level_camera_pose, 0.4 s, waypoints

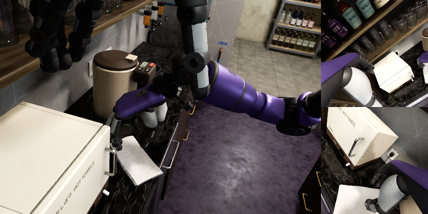R -29 662 759, 0 100 1, -99 0 -11, 64, tips 26 37 218, 41 127 220, 11 127 219, -17 71 116, -37 69 105. L -21 164 357, 0 100 0, 96 0 -28, 168, tips 26 18 216, 37 -182 218, 7 -183 219, -22 -184 213, -49 -181 180. Camera 1671, 7 54 84, 99 -12 0
R493665440500600501401500489064t500500500i500500500m500500500r500500500l500500500 L495541339500600500596500472168t500500500i500500500m500500500r500500500l500500500

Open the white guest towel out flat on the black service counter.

R494666438500600500402500481065t500499500i500501500m500501500r500500499l500500499
